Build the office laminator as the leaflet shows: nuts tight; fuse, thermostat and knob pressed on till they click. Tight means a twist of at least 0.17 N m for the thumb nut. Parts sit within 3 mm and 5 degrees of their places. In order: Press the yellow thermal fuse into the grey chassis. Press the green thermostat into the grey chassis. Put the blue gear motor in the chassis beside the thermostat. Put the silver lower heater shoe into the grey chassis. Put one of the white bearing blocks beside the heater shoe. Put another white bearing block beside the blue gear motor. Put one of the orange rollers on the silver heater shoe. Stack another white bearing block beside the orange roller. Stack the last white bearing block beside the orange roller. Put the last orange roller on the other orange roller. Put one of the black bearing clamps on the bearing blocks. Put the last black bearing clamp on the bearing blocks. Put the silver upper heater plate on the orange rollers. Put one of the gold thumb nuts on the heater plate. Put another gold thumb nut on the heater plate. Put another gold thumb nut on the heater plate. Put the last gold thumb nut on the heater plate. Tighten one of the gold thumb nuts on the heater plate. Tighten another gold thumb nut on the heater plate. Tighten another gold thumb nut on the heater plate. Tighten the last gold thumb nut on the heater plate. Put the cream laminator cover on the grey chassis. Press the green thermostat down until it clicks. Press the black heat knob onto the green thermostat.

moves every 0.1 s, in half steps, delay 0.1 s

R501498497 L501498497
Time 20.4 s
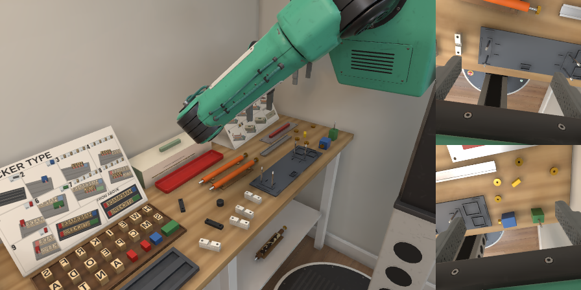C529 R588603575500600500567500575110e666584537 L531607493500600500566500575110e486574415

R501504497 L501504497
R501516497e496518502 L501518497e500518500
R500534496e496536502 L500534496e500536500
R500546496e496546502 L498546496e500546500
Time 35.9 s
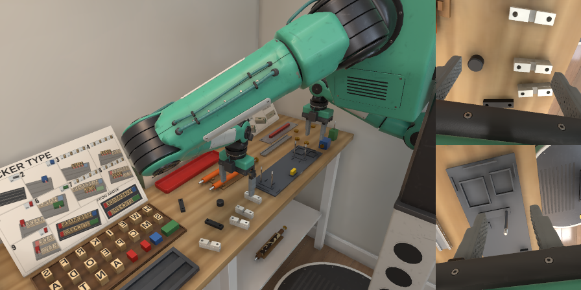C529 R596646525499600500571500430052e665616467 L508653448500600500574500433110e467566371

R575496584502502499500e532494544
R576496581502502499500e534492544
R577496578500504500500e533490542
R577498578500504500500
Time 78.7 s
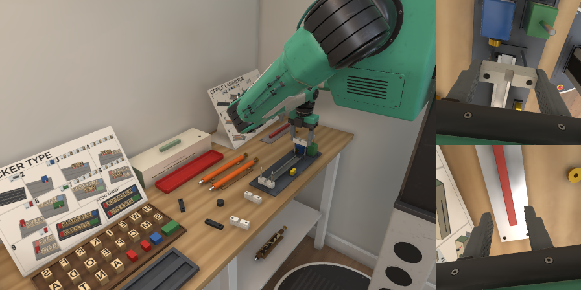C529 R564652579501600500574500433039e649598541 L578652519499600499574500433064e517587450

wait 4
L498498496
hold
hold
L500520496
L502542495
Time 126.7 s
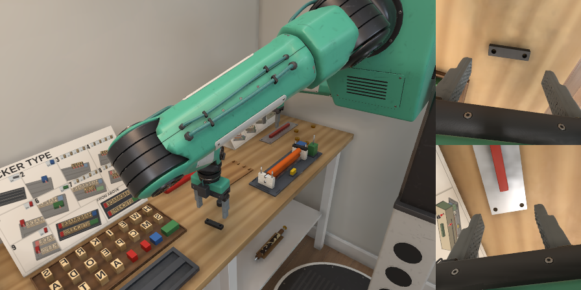C529 R553653566500600500574500433063e642601538 L487658425500600501584500446087e472558344

hold
hold
L502518499500496500500
L503536501498496501500
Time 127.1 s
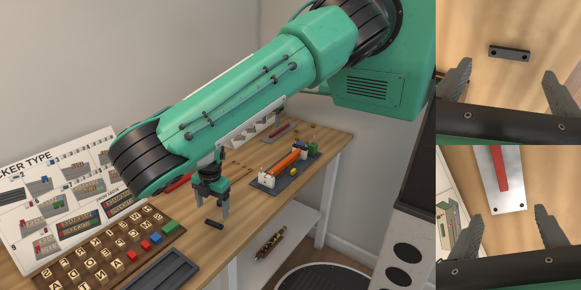C529 R553653566500600500574500433063e642601538 L487658425500600501584500446087e472559345

L504550500498496501500
L506556499
L505550497
L504536498
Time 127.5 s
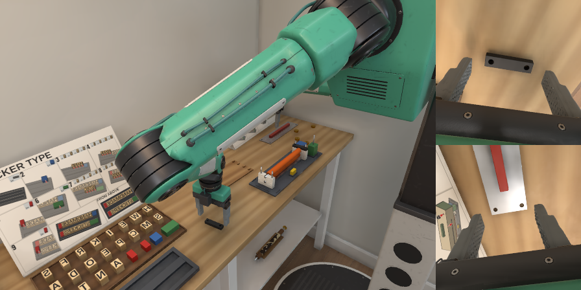C529 R553653566500600500574500433063e642601538 L488671425500600499586500448087e473565348

L502518499
hold
L502498499
L502498499500500500466
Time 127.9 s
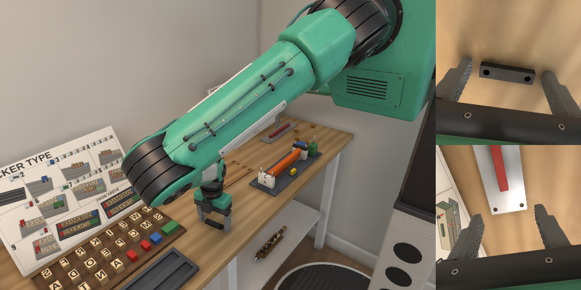C529 R553653566500600500574500433063e642601538 L488673425500600500586500448087e474566349

hold
hold
hold
hold
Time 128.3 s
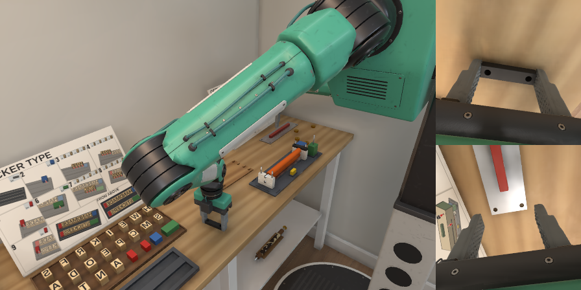C529 R553653566500600500574500433063e642601538 L488673425500600500586500448064e474566349

hold
L499470503
L500444504e488472494
L511440513500502500500
L527450525
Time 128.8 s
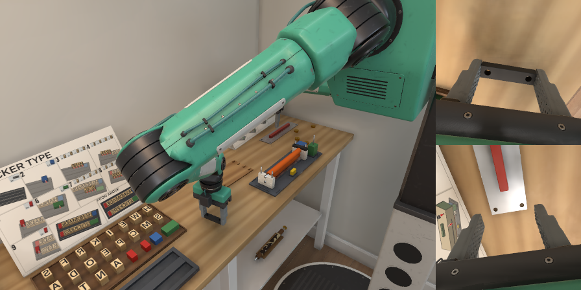C529 R553653566500600500574500433063e642601538 L489665426500600500585500448064e472562348

L553458546500506500500
L573466560500510500500
L581472568500510500500
L579474569500508500500
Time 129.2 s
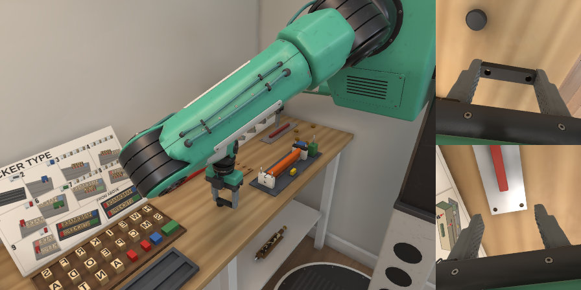C529 R553653566500600500574500433063e642601538 L502657438500600500582500443064e471568357

L577474572500508500500e499540587
L576472577500508500500
L580472575500508500500
L584472573500508500500
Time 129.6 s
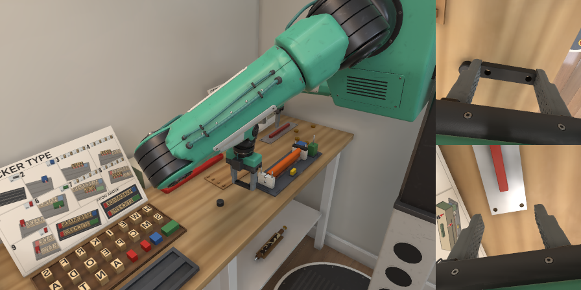C529 R553653566500600500574500433063e642601538 L518652454500600500579500439064e472577376

L584476573500508500500
L578478571500508500500
L562482559500506500500
L543486544502504499500
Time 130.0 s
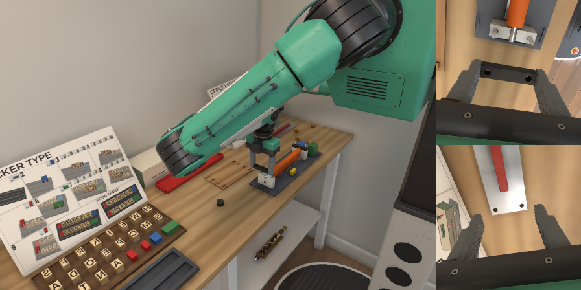C529 R553653566500600500574500433063e643601538 L534647469500600499575500434064e478584396

L523492520
L509496505
L501498497500500500500
hold
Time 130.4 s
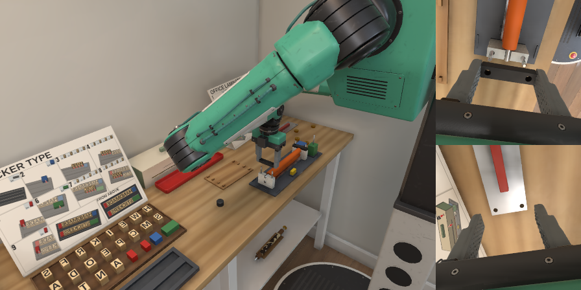C529 R553653566500600500574500433063e643601538 L537646472500600500575500434064e479585399

L499502498
L497514499e497496504
L496526500500502500500e502500504
L498530501
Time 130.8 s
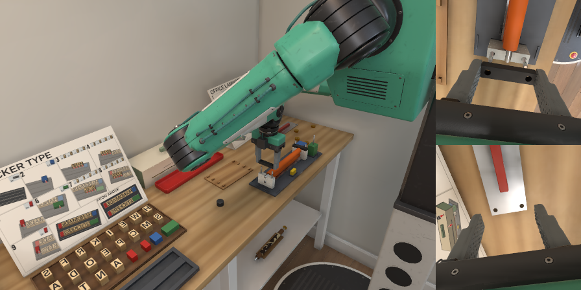C529 R554653566500600500574500433063e643601538 L536649472500600499575500433064e479585400

L500526500
L500516500
hold
hold
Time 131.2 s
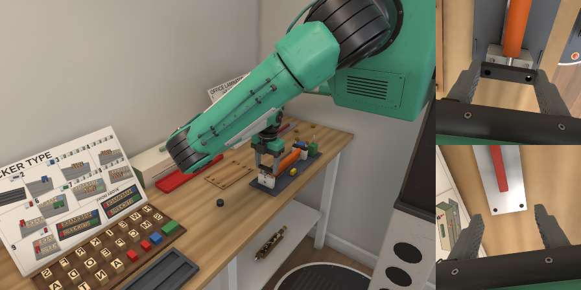C529 R554653566500600500574500433063e643601538 L536653472500600499574499433064e480586400

hold
L497510499
L496524497
L496528497
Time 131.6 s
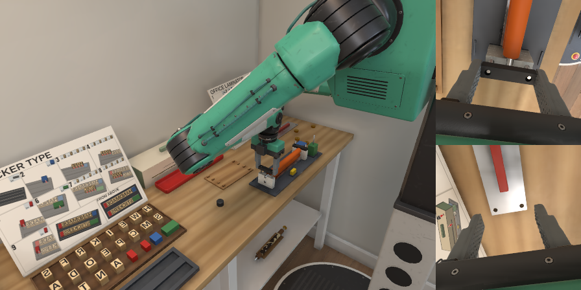C529 R554653566500600500574500433063e643601538 L536656472501600500574499433064e481587399

L496524497
L496516497
hold
hold
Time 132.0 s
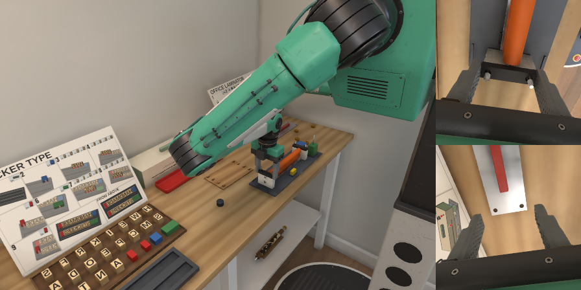C529 R554653566500600500574500433063e643601538 L536659472500600500574499433064e482588399

Re492510488
R499498498e482526462
Re472538440
Re466540434
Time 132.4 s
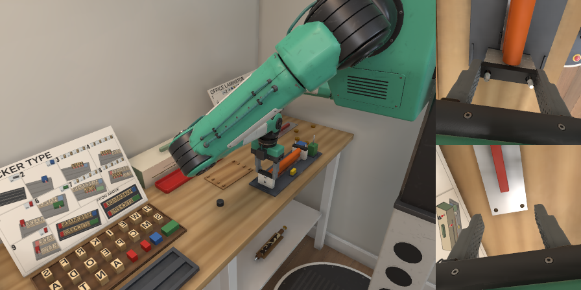C529 R553653566500600500574500433063e640606531 L536659472500600500574499433064e482588399

Re462536434
Re457532432
Re453528434
Re450522437
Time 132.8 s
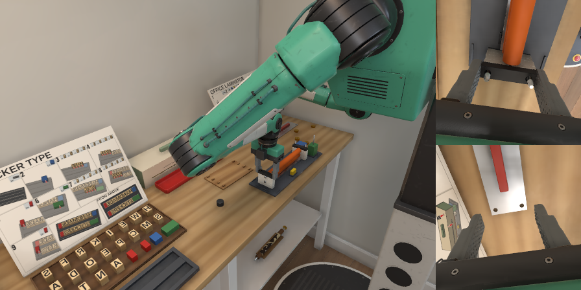C529 R554653566500600500574500433063e631613517 L536659472500600500574499433064e482588399

Re465512459
hold
hold
L502498499500500500500
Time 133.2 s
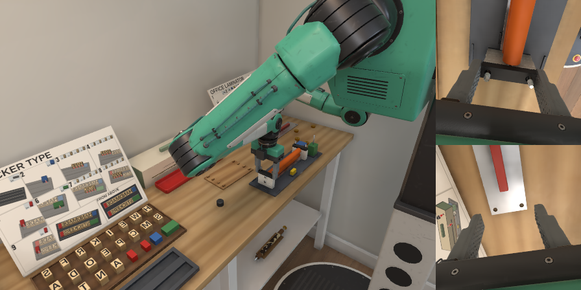C529 R553653566500600500574500433063e627615512 L536659472501600500574499433064e482588399

hold
hold
hold
L499500498500500500514
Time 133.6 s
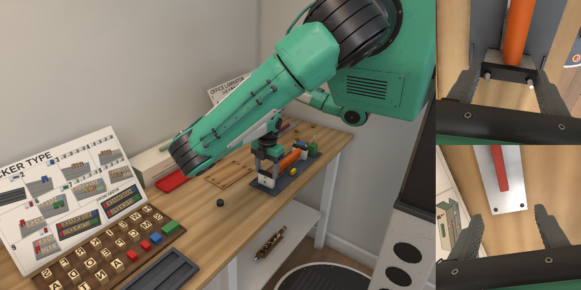C529 R553653566500600500574500433063e627615512 L536659472501600500574499433064e482588399

L499500498500500500510
L502498499
hold
R503498501500500500474
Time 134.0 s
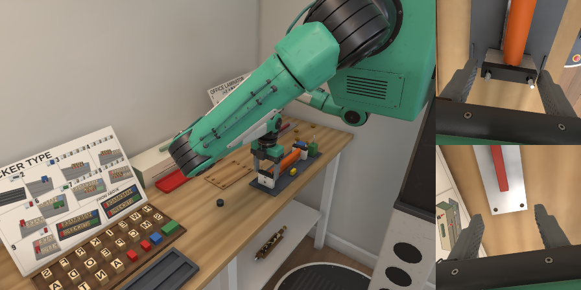C529 R553653566500600500574500433063e627615512 L536659472501600500574499433074e482588399

R516504515 L501492497501500502500
R532512535 L501484497
R550520558 L501480497
R561526573500498500500 L500478500
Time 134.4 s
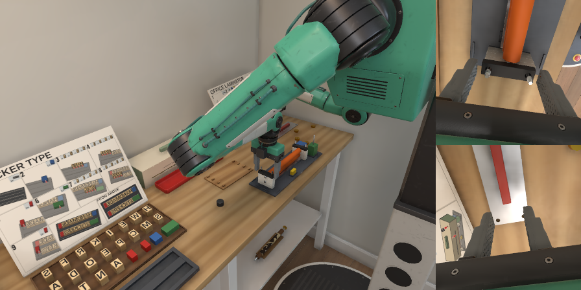C529 R559656573500600500574500433037e631614515 L536656472500600500574500433074e481587399

R560536569 L500484500
R550546558
R528552535
R509550514
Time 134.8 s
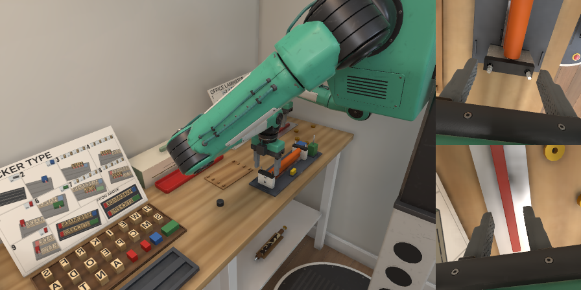C529 R569665586500600500575500434037e635612520 L536654473500600500574500433074e481587399

R499532498
R498512496
R501500497
R501498497503500501470
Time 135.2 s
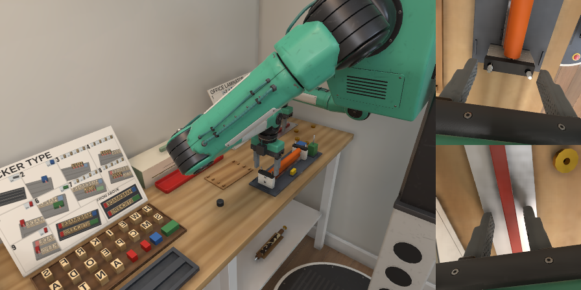C529 R569670586500600500575500434035e634612519 L536654472500600500574500433074e481587399

hold
R501498497500500500500
hold
hold
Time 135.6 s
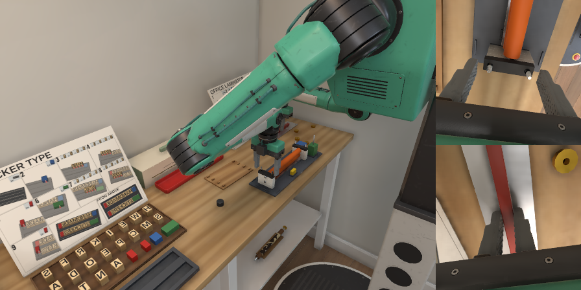C529 R569670586500600501575500434014e634612519 L536654472500600500574500433074e481587399

hold
R501470497 L499480485
R502444495 L499464470
R499432483e509498505 L497466448501500502500
R496440464 L500480431
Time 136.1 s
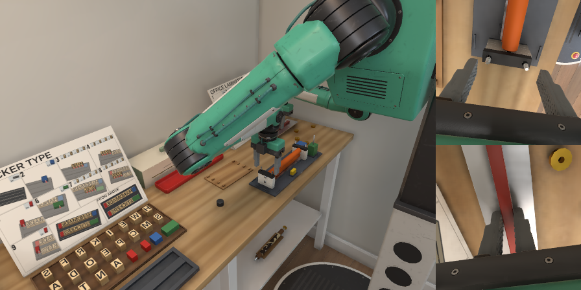C529 R569663586500600500575500434014e636612519 L536650469500600500574500433074e478585394

R492450437 L502498417
R488460415 L500510407
R486468396 L498518403
R483470391 L495520407
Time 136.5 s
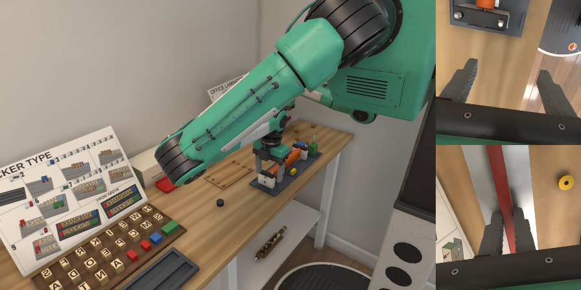C529 R567654571500600501575501434014e638616511 L536650451499600500574501433074e477583378

R481470387 L496520427498500501500
R482470389e502514444 L497516448
R484476388e504512443 L500508473
R489482388e503510441
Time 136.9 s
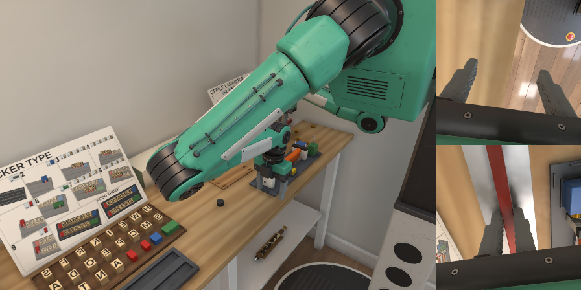C529 R564648547500600501575501434014e640619497 L535654437499600500574501433074e477580368

R491484389e504508438
R495484392e504506438
R490490392e502504439
R487498393500500500500e500502440
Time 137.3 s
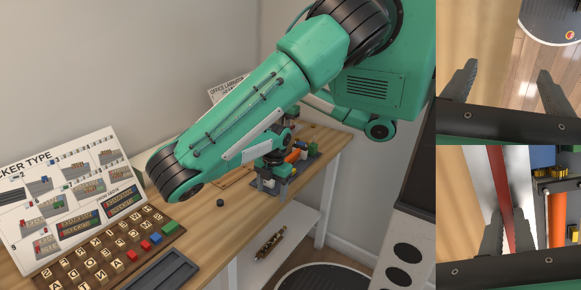C529 R562645524500600501575500434014e641620484 L535654436499600500574500433074e477580368

R484502392e499500438
R485504394e500500440
R490504414e501498451
R496502440e502498466
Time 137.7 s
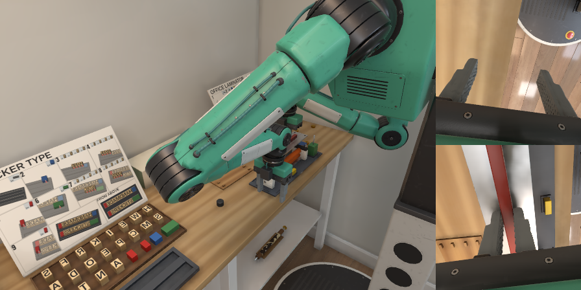C529 R558646502501600501575500434014e642620472 L535654436499600500574500433074e477580368

R499500470e499498483
Re498500496
R502498499
hold
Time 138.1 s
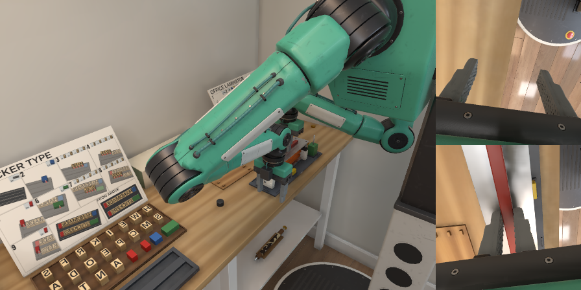C529 R558646496500600501575500434014e642620469 L535654436499600500574500433074e477580368

hold
hold
R504498500500502500500
hold
R503498501500500500500
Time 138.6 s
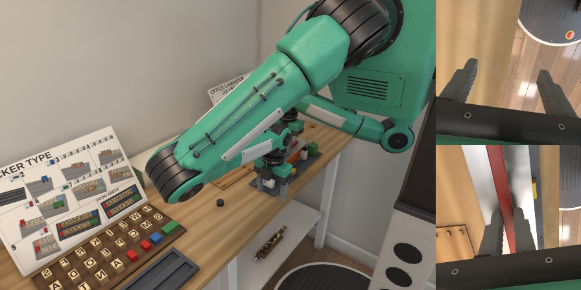C529 R558646496501600501574500433014e642620469 L535654436499600500574500433074e477580368

R503498501
hold
hold
R503508501
R503518501
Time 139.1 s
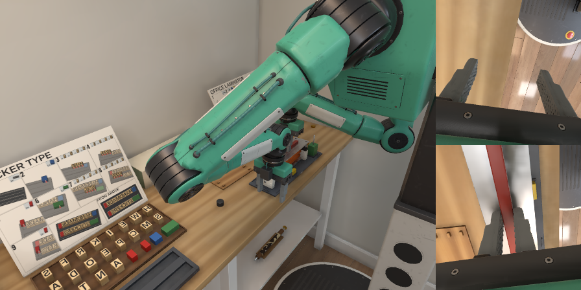C529 R558648496501600501575500433014e642620469 L535654436499600500574500433074e477580368

R504514500
hold
R502498499
R502498499498500501500
hold
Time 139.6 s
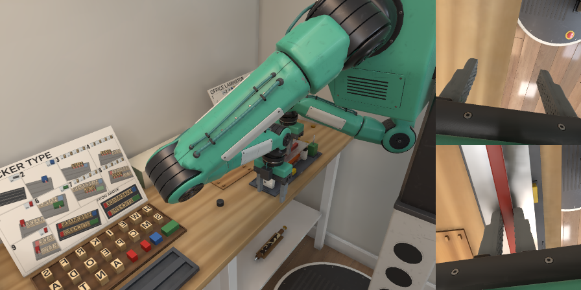C529 R558650496501600500575500433014e643620469 L535654436499600500574500433074e477580368

hold
R502508499
R502518499
R502514499
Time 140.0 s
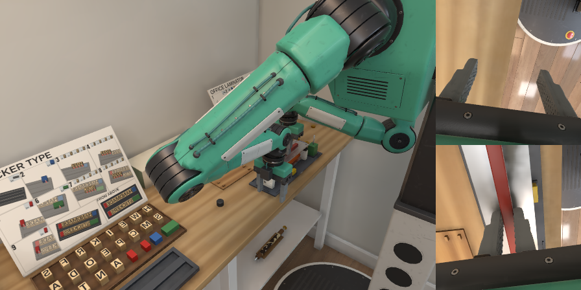C529 R558651496500600500574500433014e644620468 L535654436499600500574500433074e477580368

hold
R503498501
hold
hold
hold
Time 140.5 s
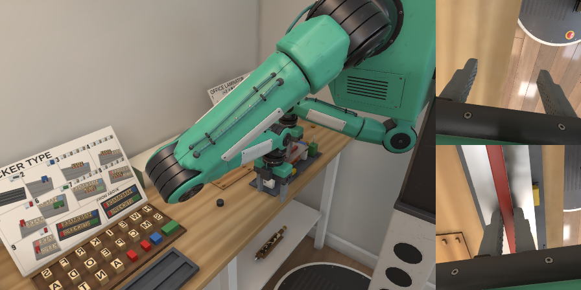C529 R558653496500600500574500433014e644620468 L535654436499600500574500433074e477580368

R502500499
R502502499
hold
hold
R502498499
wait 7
R503498501500500500514
R503498501500500500512
hold
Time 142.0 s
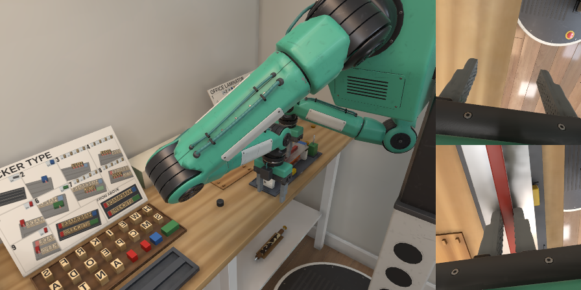C529 R558653496501600500574500433028e644620468 L535654436499600500574500433074e477580368

R502500499
R503494501
R505476502
R509462514500500500520
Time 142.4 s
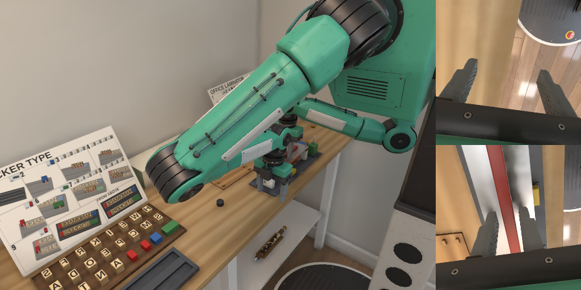C529 R558652496501600500575500433026e643620468 L535654436499600500574500433074e477580368

R519464540
R529476566
R540488589e516502552
R544494601e522500560
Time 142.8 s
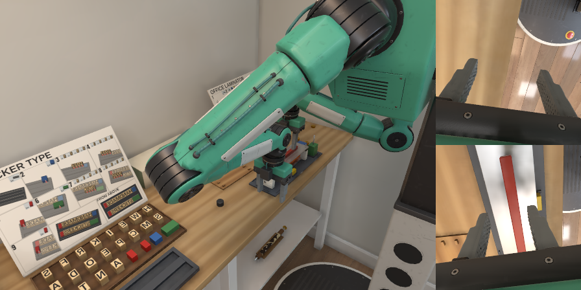C529 R562645506501600500575500433046e645620475 L535654436499600500574500433074e477580368

R546498606e522498560
R547502604e522498556
R547510604e524496555
R547518599e526494550
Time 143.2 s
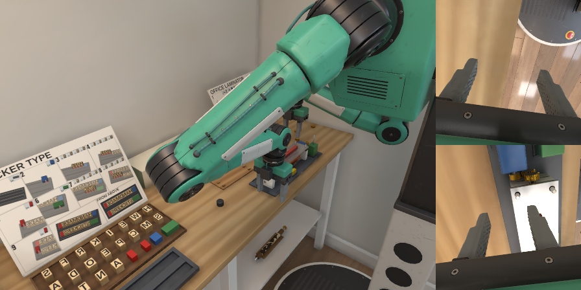C529 R572646529501600500575500433046e649620487 L535654436499600500574500433074e477580368

R547524595e526492545
R545530589501500502500e525490543
R539536592
R535538592
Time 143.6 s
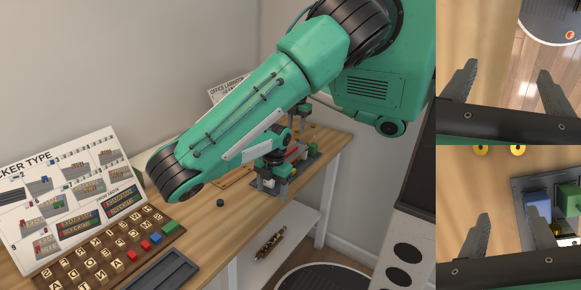C529 R581652549500600500575500433046e654618497 L535654437499600500574500433074e477580368

R530530577500500500500
R525518552
R515508526
hold
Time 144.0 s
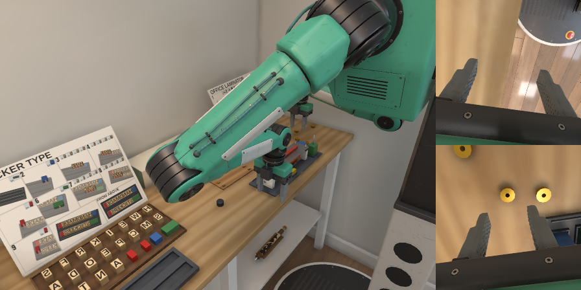C529 R586658564500600499575500433046e655616503 L535654437499600499574500433074e477580368

hold
hold
hold
hold
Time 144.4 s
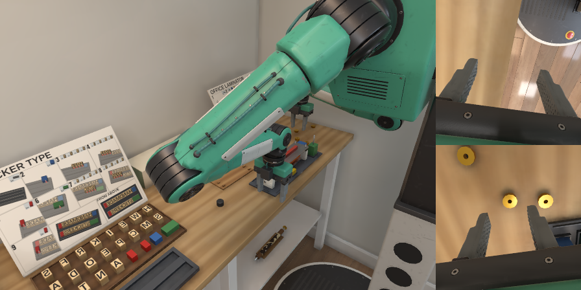C529 R586658564500600500575500433046e656616503 L535654437499600499574500433074e477580368

R499498498
hold
hold
R501502497500500500503
R503516496
